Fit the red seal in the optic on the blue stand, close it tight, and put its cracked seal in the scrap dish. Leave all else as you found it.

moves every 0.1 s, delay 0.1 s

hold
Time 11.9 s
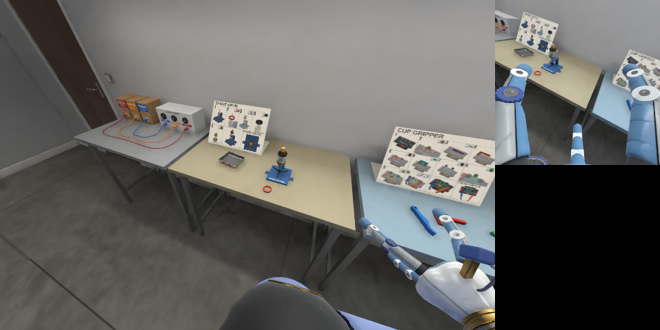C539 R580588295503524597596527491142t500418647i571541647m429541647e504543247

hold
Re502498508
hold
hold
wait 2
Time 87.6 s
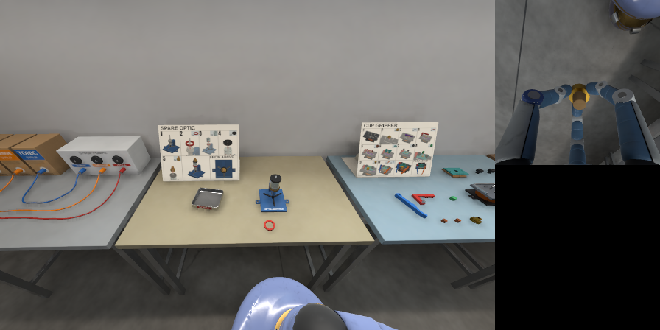C539 R648764239500600500507500600025t500482646i520511646m483509645e618626243

Rt499520489i479487488 B503517500
Rt499520489
Rt499520489
Rt499520489
Rt499520489
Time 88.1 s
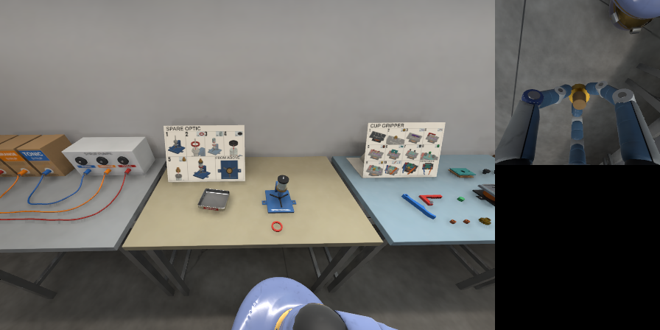C539 R648764239500600500507500600025t500482646i520511646m483509645e618626243

Rt499520489
Rt499520489
Rt499520489
Rt499520489
Rt499520489
Rt499520489
Rt499520489
R500493503500500499500t499520489
R499483506501500496500t499520489
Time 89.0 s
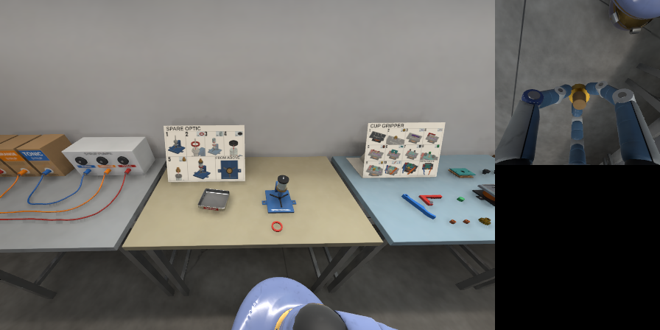C539 R648763239501600500507500600025t500482646i520511646m483509645e618624244

R500469510502500494500t499520489
R501458514502500493500t498520489i479488489
R502452517502500493500t498520489
R503449519502500493500t498520489
R503448520502499492500t498520488
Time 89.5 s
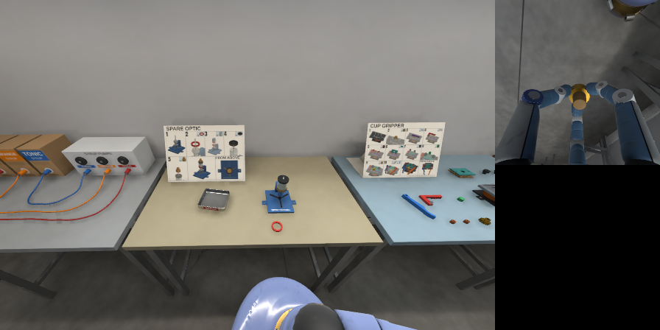C539 R649741247514599503507496600025t500482646i520511646m483509645e616601244

R502449521502499492500t498520488
R502449522502497492500t498520489
R501449522501495493500t498520490m524483483
R501449521500493494500t498519490
R501450521500492495500t498520490
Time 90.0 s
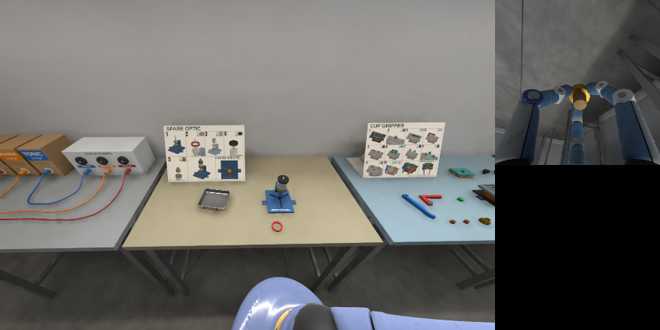C539 R650714258528596506499494600025t500482645i520511646m483509645e606577249

R503448521499491496500t498520489m525483482
R504447519498491497500t498520489
R503447519497490497500t498520489
R501447520497489497500t498520489
R499448522497489497500t498520489
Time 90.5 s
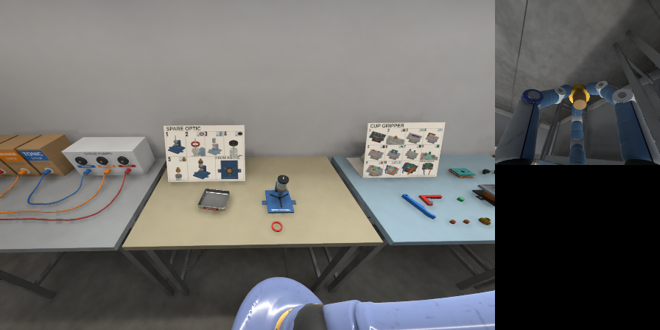C539 R651685269533594508481498598025t500482645i520511646m483509645e589557256

R500450523497489497500t498520489
R498451526497488497500t498520489e464477513
R495450528496488496500t498520489e462479513
R492451531496488496500t498520489e462481510
R491455532496488496500t498520489
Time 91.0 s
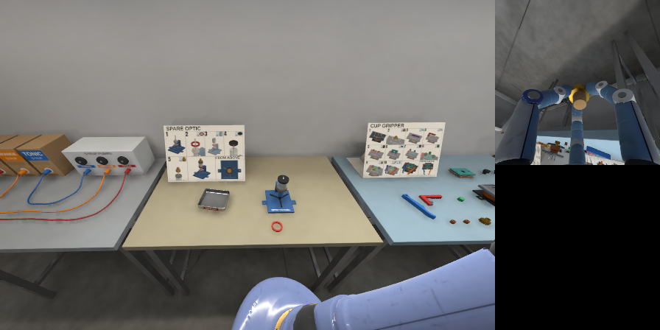C539 R648659283538592510461507592025t500482645i520511646m483509645e569544261

R489459536496488496500t498520489
R486461540495487496500t498520489
R482466542495487497500t498520489
R481472543496487498500t498520489
R478480544498487500500t498520489
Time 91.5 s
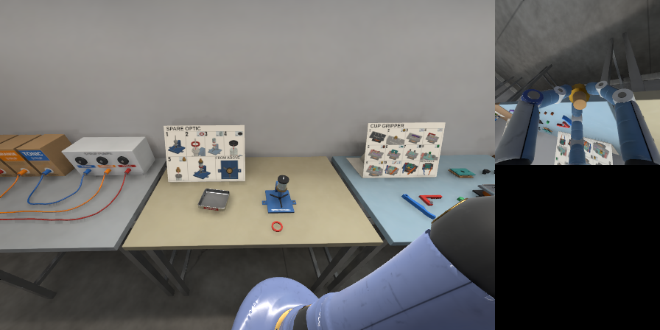C539 R640640304542590511442517579025t500482645i520511646m483509645e553539265

R474486545500486502500t498520489
R471492546502486503500t498520490
R470497547503486503500t498520490
R466500545504486502500t498520490m525484483
R461500542504486502500t498520489
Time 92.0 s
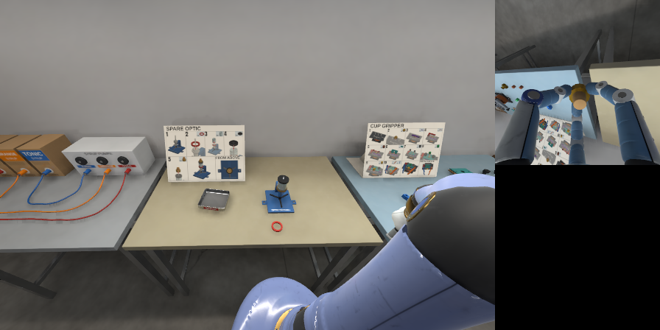C539 R624636328535591523423513563025t500482646i521511646m483509645e549539266

R458499539502487502500t498520489
R458499538498488502500t498520489m525483482
R458501535494488503500t498520489
R456502531492489505500t498520489
R453503526490490507500t498520489
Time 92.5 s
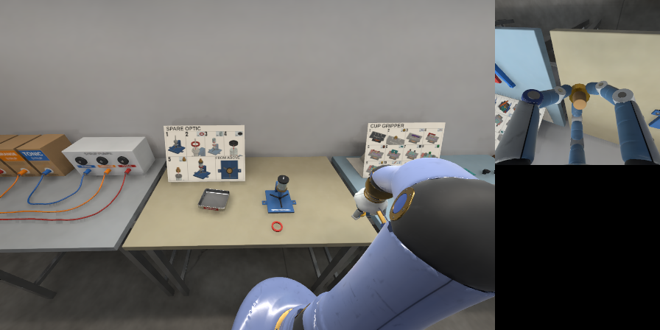C539 R600636347525594524411512543025t500482645i521511646m483509645e548539270

R450504523489491508500t498520489
R449509521489491509500t498520489
R451516521489492510500t498520490m525484483
R460524517490493510500t498520490e522513528
R470532513491494509500t498520489
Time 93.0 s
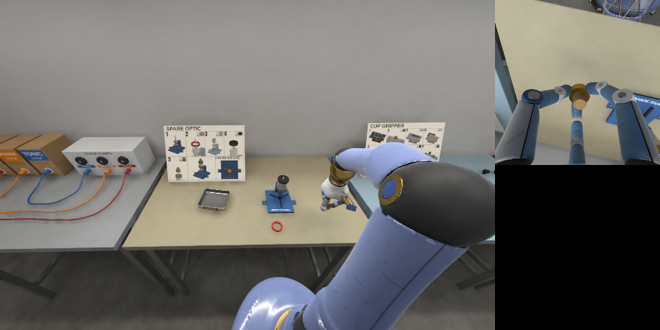C539 R575643357508599507404506527025t500482645i521511646m483509645e554543282

R483535507494496507500t498520489
R493535504497498504500t498520489
R499527501499500502500t498520489
R500519500t498520489
R500510500t498520489
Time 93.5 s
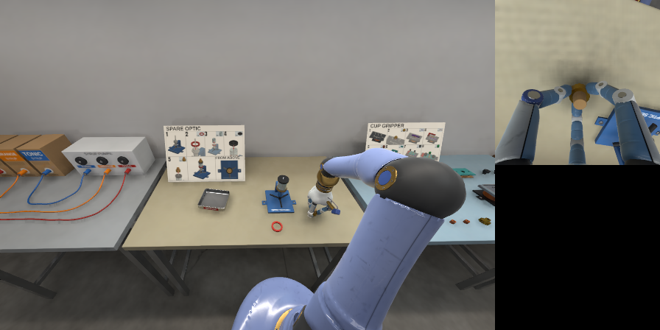C539 R570659359501600500403501524025t500482645i521511646m483509645e561550293

Rt498520489
Rt498520490
Rt498520490
Rt498518491i481489490m523485485
R501500500t499508496i491495496m511493494
R501500500500499500500t500500499i500500501m500500501
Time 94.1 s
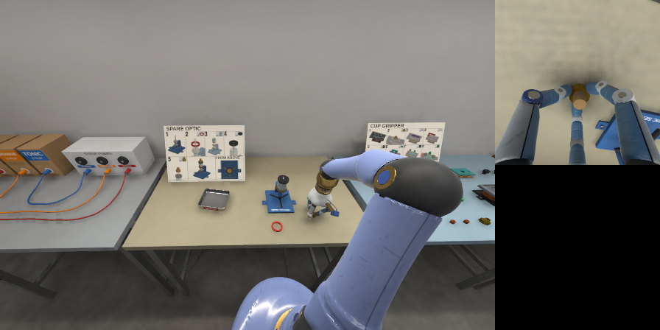C539 R570659359501600500403500524025t500482646i521511646m483509645e562550293

R501500500500500500500t500499500i501500500m499500500
R501500500500501500500t500499500i502501500m499501500
Rt500499500i502501500m499501499
R501500500t500497500i504502500m498502500
R501493500t500488500i509505500m491506500
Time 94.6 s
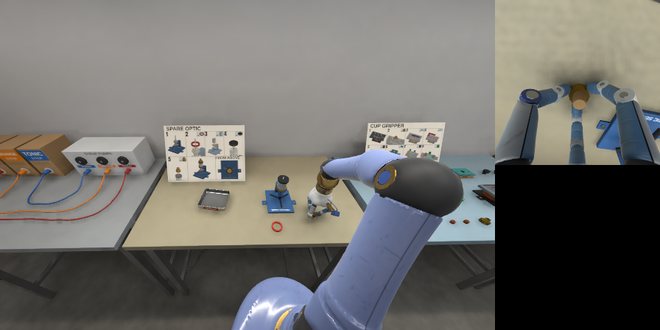C539 R570659359500600500403500524030t500479646i522512646m480510646e562550293

R501483500t500483501i516509500m487508501
R500470500503500499500t500485501i511507500m488508501
R499459500508500499500i505503500m492505500
R496451500513500498500
R492449502518500497500
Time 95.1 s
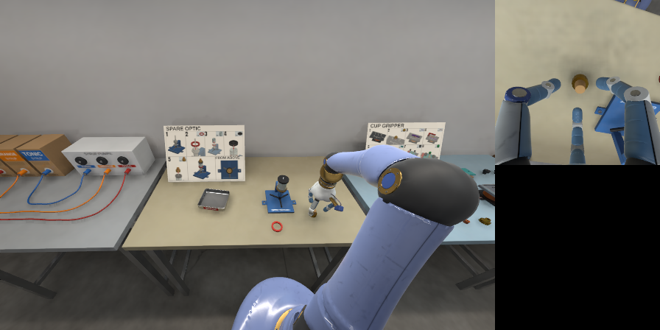C539 R570645359502600508403500524063t500461647i536520647m467519647e554543281

R486450505520500497500i499500500
R481452508519500497500
R472458514513500498500
R464465519
R457474522495499502500
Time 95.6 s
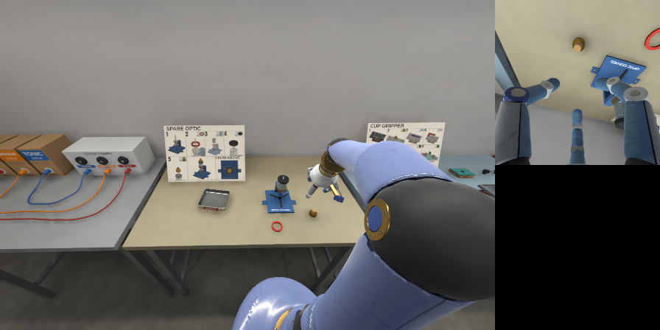C539 R560620365507593537403497524064t500461647i535520647m466520646e537538267

R454482523486499503500
R456490522482500503500
R461498519480500503500
R472510513482500503500
R484523507486500503500
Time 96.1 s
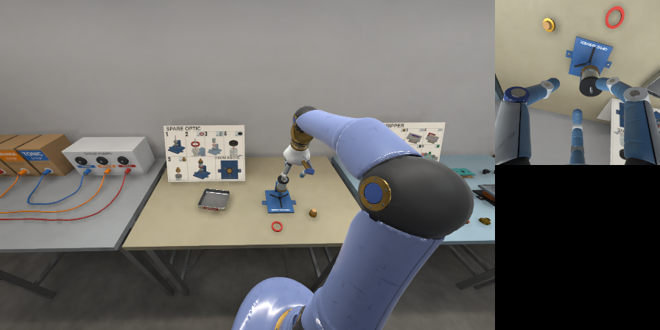C539 R537614374503599511403500524064t500461647i535520647m465520646e548545289

R493525502491500502500
R498519500
R500511499
hold
hold
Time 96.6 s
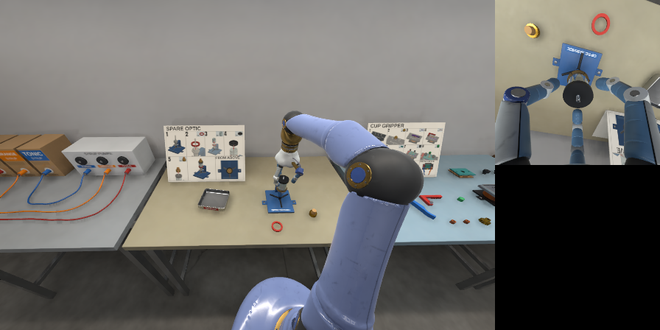C539 R534623374501600500403501524064t500461647i535520647m465520646e550548296

hold
Rt500505500i497498500m503498500
Rt500510500i492495500m508496500
Rt500513500i490494500m510494500
Rt500511500i489494500m510494500
Rt500506500i495497500m505497500
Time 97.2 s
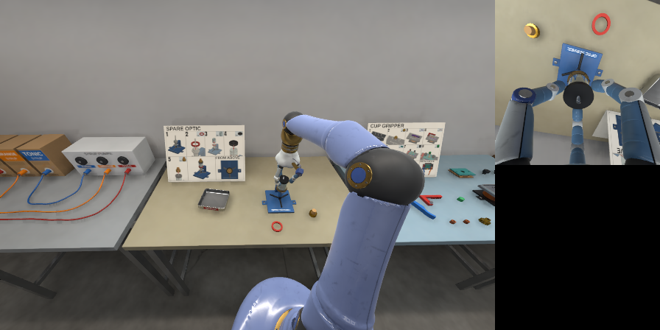C539 R534623374501600500403501524044t500472647i527515647m473515647e550548296

Rt500503499i497498499m502499499
Rt500509496i489493495m511494496
Rt500516493i481489490m519489491
R500499500t500518492i477487489m522487489
R500495501i478487489
R500491501
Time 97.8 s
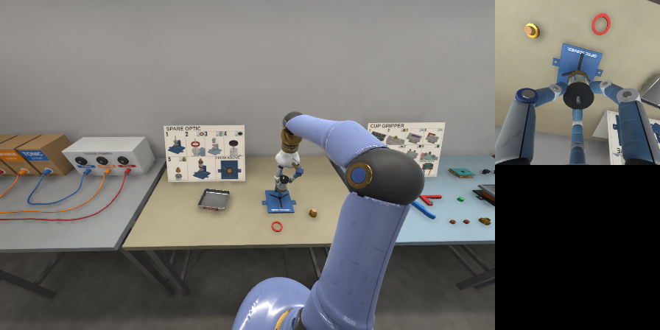C539 R534623374501600500403501524041t500474646i525515646m474515646e550548296

R500488500
R500486500
R500483499e502500498
R500483499
R500489499
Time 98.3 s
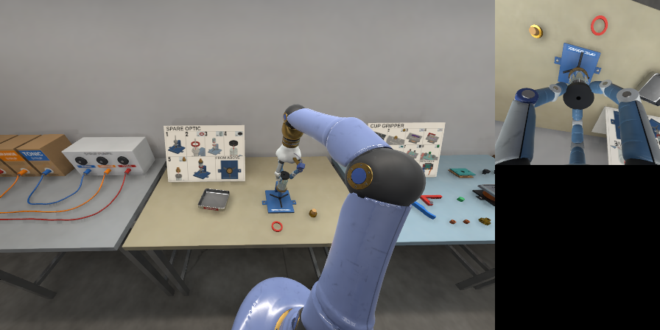C539 R534615374501600500403500524040t500474646i525515646m475515646e550547295

hold
hold
hold
R492499501506500501500
R483498503512500502500
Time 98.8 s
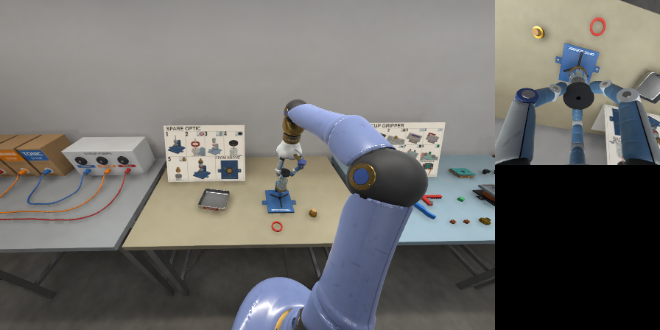C539 R533614374500600503403499524040t500474646i525515646m475515646e549546293

R469500505516500502500
R459506509518500503500
R453513511519500503500
R453520510518500503500
R457530509513500502500
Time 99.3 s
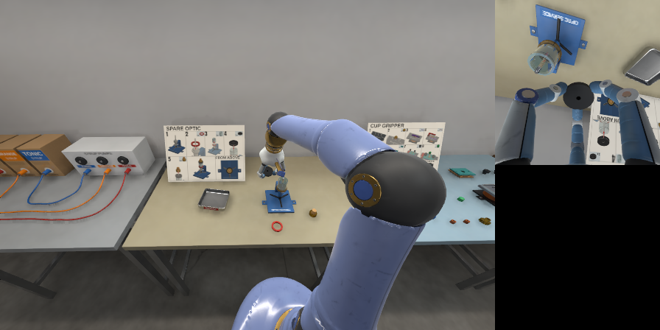C539 R512619380496594533403488522040t500474646i525515646m475515646e542542284

R463538509
R470545509495500500500
R477549508484500499500
R484551505478500497500
R490549501478500497500
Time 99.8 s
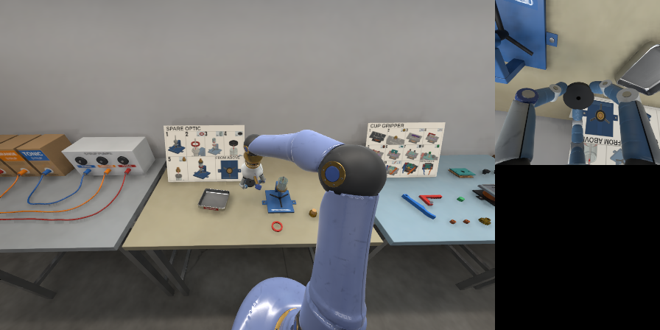C539 R498642383497598519403493524040t500474646i525515646m475515646e539553306

R495542500483500498500
R499533502489499499500
R501523502495500499500
R500516501
R500508500500500500500
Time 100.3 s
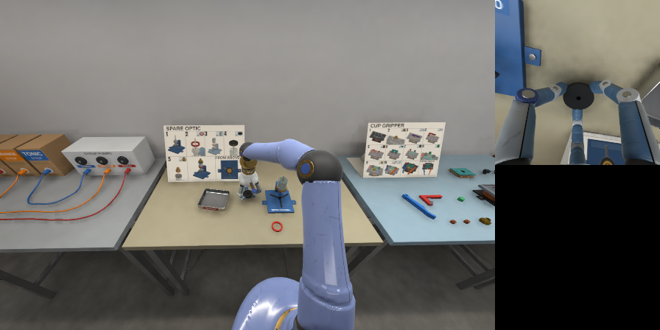C539 R497659383500600500403500524040t500474646i525515646m475515646e537565320

hold
hold
R500500500500499500500t500513495i484490493m517491493
Rt500504498i494497498m506497498
R500500500500501500500t500499500i501500500m499500500
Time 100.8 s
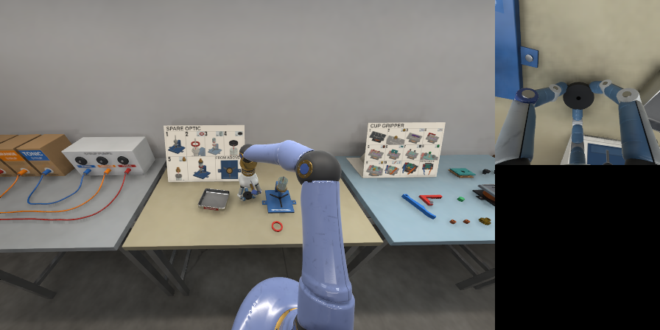C539 R496659383500600500403500523041t500473646i525515646m474515646e537565320

R500500499500502500500t500499500i501501500m499500500
Rt500499500i501501500m499501500
R499499500500499500500t500498500i502501500m499501500
R499491500501499500500t500493500i505503500m495503500
R499481499503500500500t500489500i508505500m492505500
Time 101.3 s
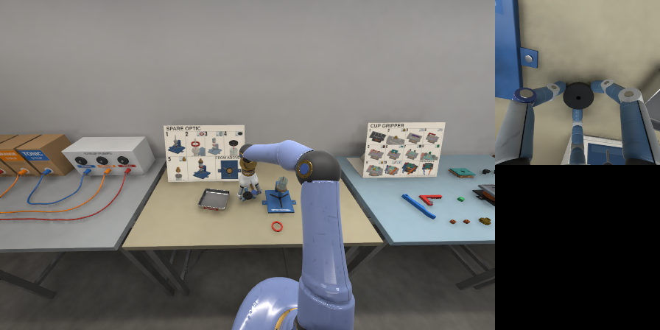C539 R496658383500600501403500524049t500469647i528517646m471517646e537564319

R500468498509500501500t500491500i506503500m494504500
R502458498514500502500m497502500e508470467
R506451496517500503500
R511450496519500503500
R516451493519500503500
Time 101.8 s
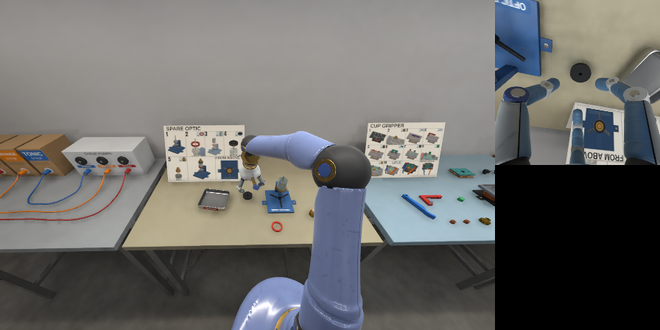C539 R498636382496596526403490523063t500460647i534520647m466520646e540549300

R521453492516500502500
R529457492507500501500
R535464493498500500500
R543473493489500499500
R548481492483500498500
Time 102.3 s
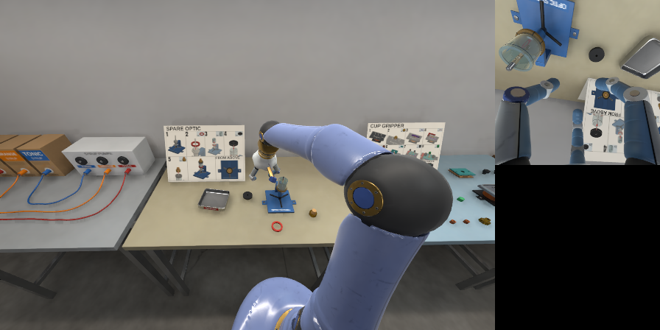C539 R515615379495594534403487522063t500460647i534520647m466520646e542541281

R547490491480500497500
R540499491480500497500
R528513494482500497500
R516526497485500497500
R507533499491500498500
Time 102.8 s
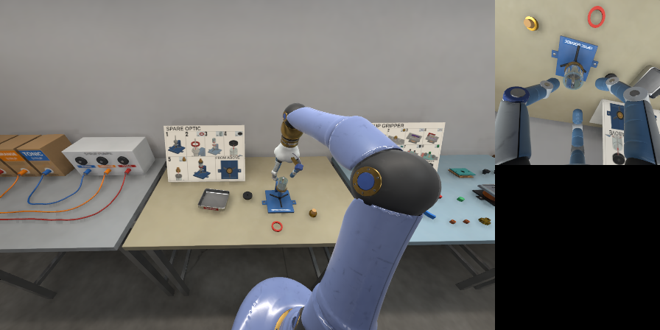C539 R533618374500600504403499524063t500460647i534520647m466520646e549546293

R502533500
R501526499499500500500
R501518499
R500508500
R500502500
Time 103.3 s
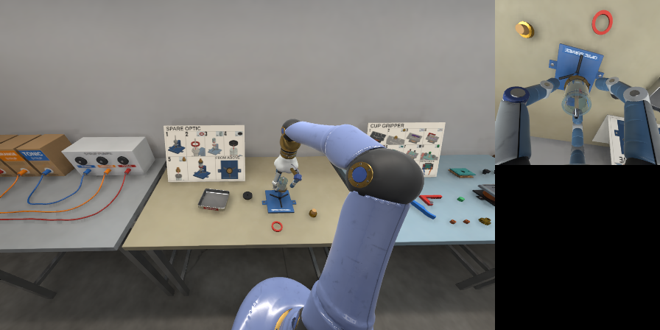C539 R533630374500600500403500524063t500460647i534520647m466520646e551549297

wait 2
Rt500506500i495497500m504497500
Rt500511500i490495500m509494500
Rt500512500i490494500m510494500
Rt500512500i490494500m510494500
Rt500511500i490494500m510494500
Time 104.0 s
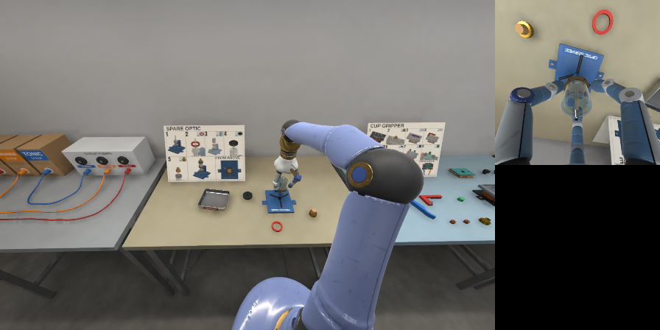C539 R533630374500600500403500524043t500472647i526515647m474515647e551549297

Rt500503500i496498500m504498500
Rt500503499m502499499
Rt500508497i492496496m508495496
Rt500513494i486492493m515491493
Rt500516493i483490491m518489491
R500498500
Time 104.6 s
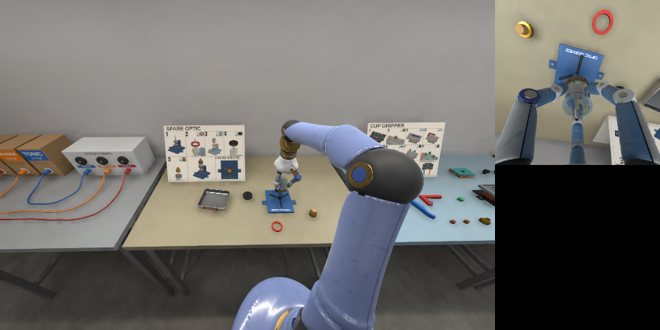C539 R534630374500600500403500524034t500476647i521512646m477513647e551549297

R500494500t500514494
R500489500
R501485500
R501478500
R501470500
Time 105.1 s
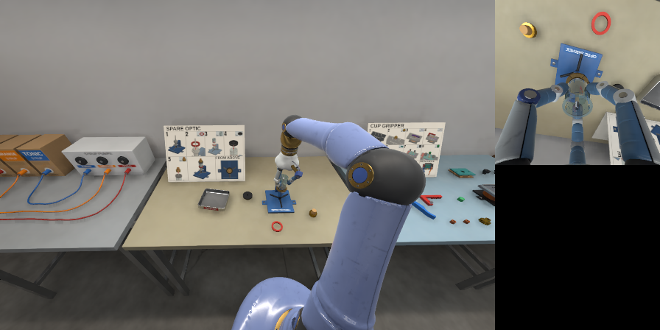C539 R534623374500600500403500524034t500476647i521512646m477513646e550548295

R501467501
R501469500
R501478500
R500490500
R500498500
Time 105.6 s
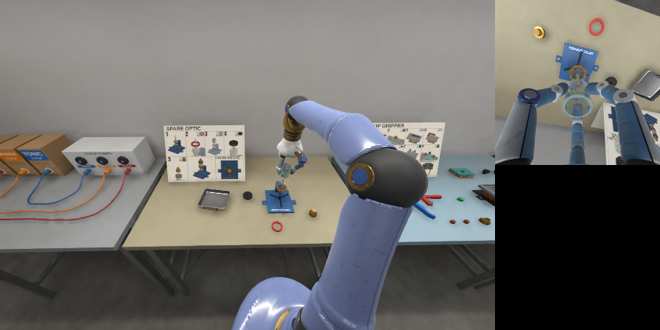C539 R534610374500600501403500524034t500476647i521512646m477513646e549547294

hold
hold
R509499502505500499500
R519498503511500498500
R531500503516500497500
R540505505519500497500
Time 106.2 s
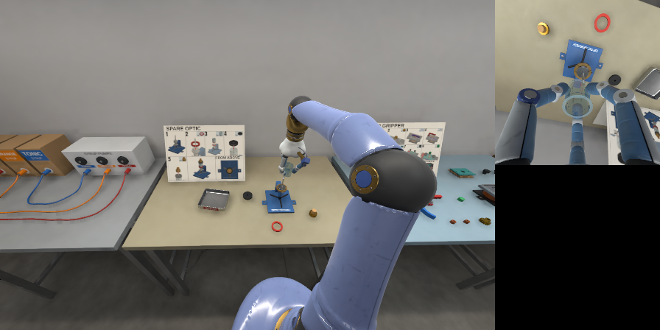C539 R539610375502599511403499524034t500476647i521512646m477513646e548543286

R546513506519500497500
R546520506518500497500
R542530506513500497500e509499490
R537537506
R532544507494500501500
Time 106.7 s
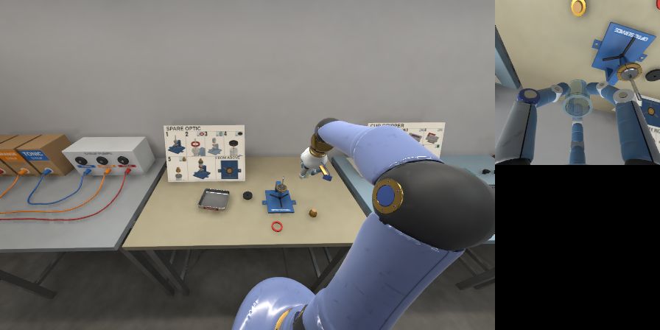C539 R562621380506592538403497523034t500476647i521512646m477513646e552542279

R526549508484500503500
R518553508478501503500
R510553505478501503500
R503546502483500502500
R499537500488500501500
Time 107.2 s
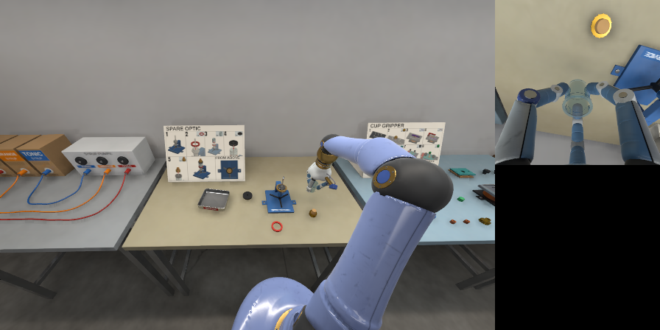C539 R572647382501600508403499524034t500476647i521512646m477513646e567558303

R498525499
R500515500499500500500
R501507499
R500502500
hold
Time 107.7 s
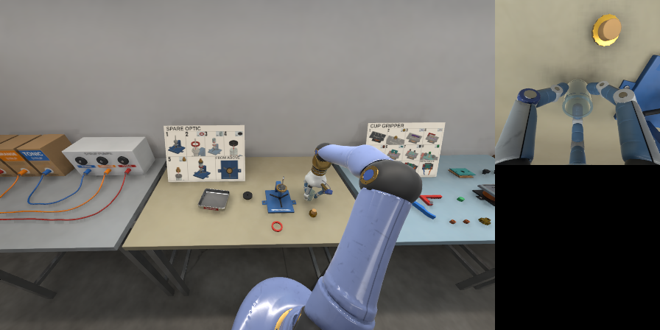C539 R572657382501600501403500524034t500476646i521512646m477513646e568562307

hold
Rt500507498i492495497m509494497
R500501500500499500500t500501500i499500500m500500501
R500501500500500500500t500499500i501500500m499500500
R500501500500502500500t500498500i501501500m499501500
R500501500500501500500t500498500i502501500m499501500
R501498500t500497500i502501500m498501500
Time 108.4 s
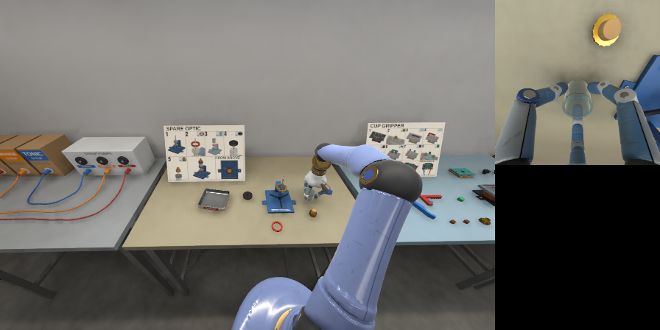C539 R572657382501600501403501525038t500474647i523513646m475515647e568562307

R501489500t500491500i507504500m492504500
R500477500t500488500i510506500m490505500
R499463500504500500500m493504500
R498454499509499499500
R494450498516499497500
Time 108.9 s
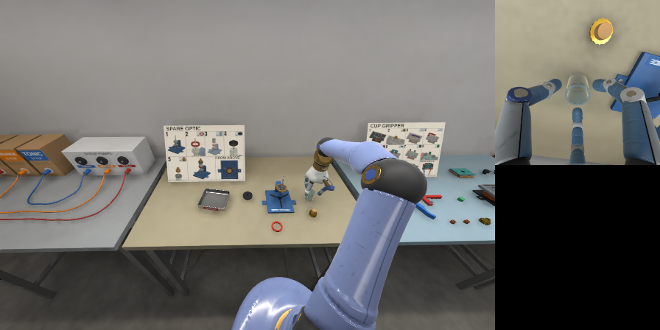C539 R572645382501600505403500524061t500462647i532519647m466519647e565556300

R488450497520500496500
R477452495522500497500
R468455494520500497500
R460461493
R455469494499500501500
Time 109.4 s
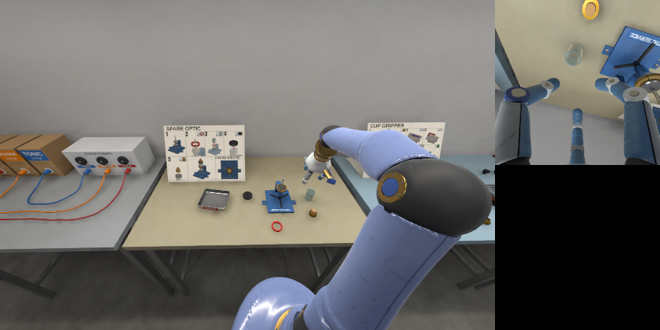C539 R561620381507592539403497523062t500461647i534520647m466520647e548541278

R452479495488500503500
R450488494480500504500
R457498495477500504500
R468509496478500504500
R482526496484500503500e513517535
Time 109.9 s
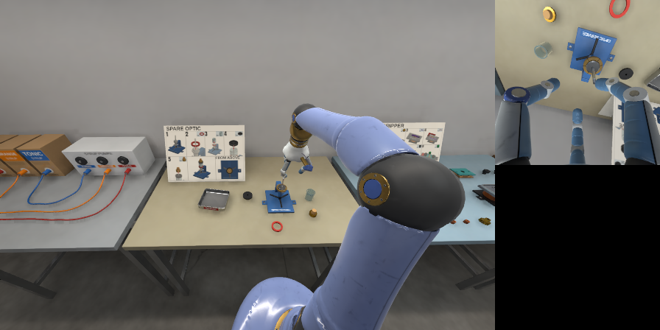C539 R537613376502599513403499524062t500461647i534520647m466520647e548545290

R492541497490500502500
R498543497495500501500
R499538498
R500528500
R501518501
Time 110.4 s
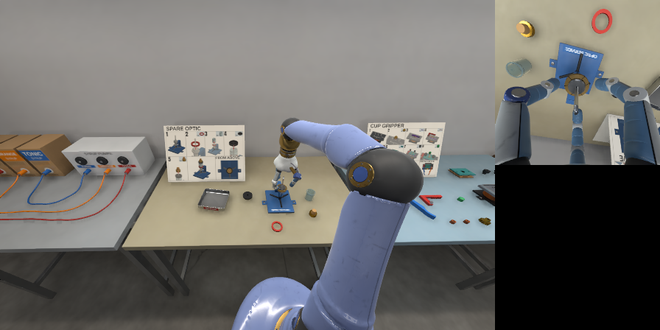C539 R533632375501600500403501524062t500461647i534520647m466520647e552550298

R501508500
hold
R500500500
hold
Rt500504500i498498500m503498500
Rt500509500i493496500m508495500
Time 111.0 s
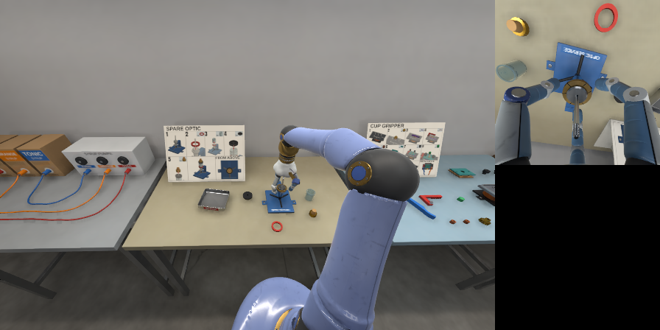C539 R533635375501600500403500524062t500461647i534520647m466520647e552550299

Rt500513500i490494500m511494500
Rt500513500i490494500m511494500
Rt500503500i491495500m505497500
Rt500503499i499499500
Rt500507497i494496497m506496497
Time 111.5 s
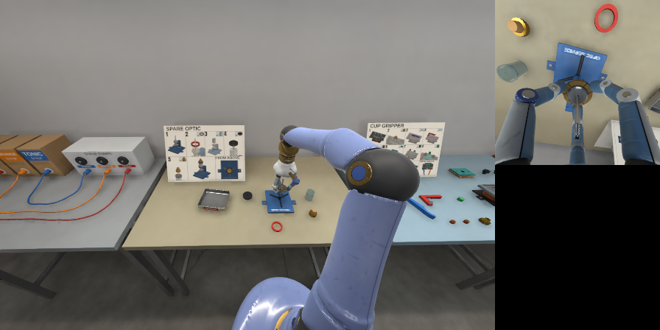C539 R533635375501600500403500524042t500471648i526515647m476514647e552550299

Rt500513496i489493495m512493495
Rt500515494i485491493m515492493
R500496500
R500491500t500514495
R499485500
R499480500
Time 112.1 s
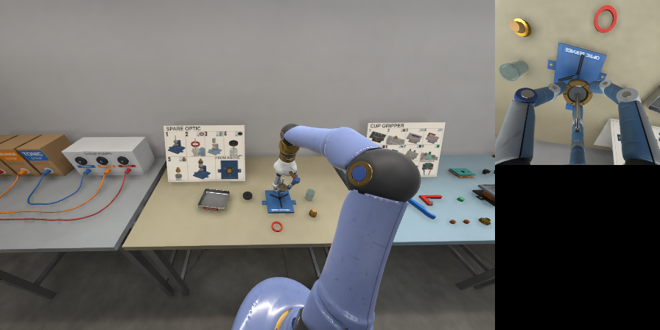C539 R533632375500600500403500524040t500472647i525515647m477514647e552550298

R500472500t500512496i488492495m511492495
R501466500
R501468500i487491495m512492495
R501474499t500513495i485490494m514491494
R501485499
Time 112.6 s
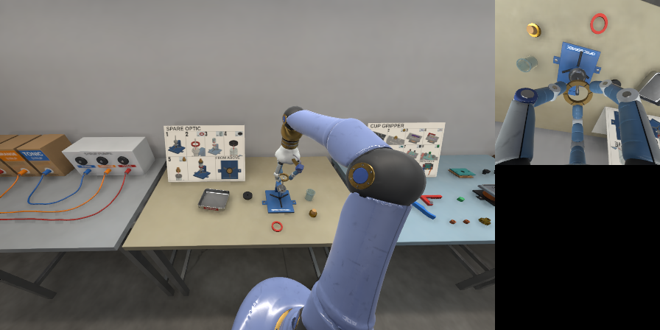C539 R534616375500600501403500524040t500472647i525515647m477514647e550548295

Rt500512496i488492495m512493495
Rt500510497i490493496m510494496
R500500501
hold
R499499499
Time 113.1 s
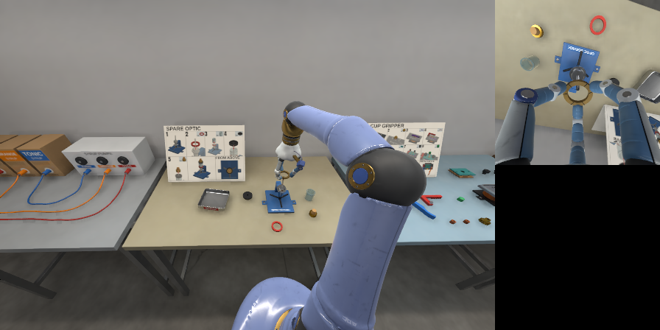C539 R534615375500600500403500524040t500472647i526515647m477514647e550548295

R493498496505500501500
R484496493511500502500
R470498488515500503500i489492496m510493496
R457504485517500503500t500512496i487491495m512492495
R450512482518500503500t500513496i486491494m513491494
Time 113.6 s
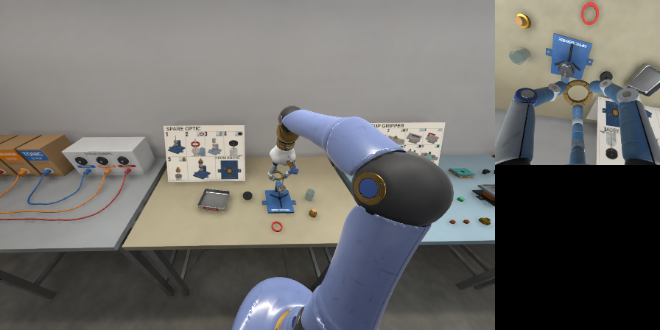C539 R522615371497598520403492523040t500472647i526515647m477514647e542541280

R449519481517500503500i485491494m514491494
R456528483512500503500
R462536486506499502500
R469544490495499500500
R473549493484500498500
